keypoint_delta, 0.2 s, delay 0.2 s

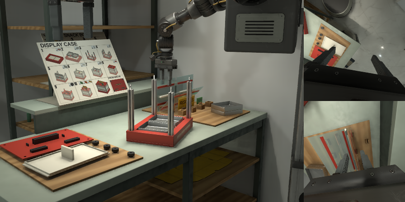R 71 305 1788, 0 100 0, -75 0 66, 36. L -180 28 832, 0 100 0, -38 0 -93, 110. Base. Camera 454, 0 22 98, 100 0 0

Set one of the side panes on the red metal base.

R500500500473500524527500476 L500500500
